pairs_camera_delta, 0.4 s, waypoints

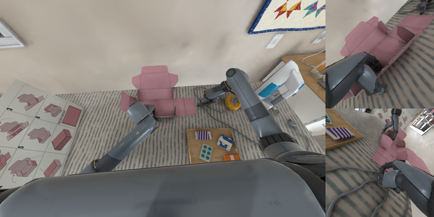R 286 -34 761, 1 50 87, -100 6 -2, 0, tips 35 77 95, 30 111 120, 6 40 65, -13 38 59. L -70 56 691, 0 62 78, -12 78 -62, 52, tips 17 -15 123, 27 -86 125, 6 -81 125, -15 -79 121. Base. Head -5 59. Camera 1551, 0 -51 -86

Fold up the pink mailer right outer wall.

R: position x=-1 y=+0 z=+1 rotation rx=+0.2 ry=+0.4 rz=+0.0 thumb thumb_x=+2 thumb_y=+1 thumb_z=+0 index index_x=+0 index_y=-2 index_z=+0 middle middle_x=+0 middle_y=+0 middle_z=+1 ring ring_x=+0 ring_y=+0 ring_z=+0 | L: position x=-1 y=+2 z=+2 rotation rx=-0.5 ry=-0.1 rz=+0.0 grip=-4 thumb thumb_x=+0 thumb_y=-1 thumb_z=+0 index index_x=-1 index_y=+8 index_z=+0 middle middle_x=+0 middle_y=+1 middle_z=-1 ring ring_x=+0 ring_y=+0 ring_z=+0 | base forward=+0 left=+0 turn_left=+0.0 | head pan=+0.8 tilt=-1.0
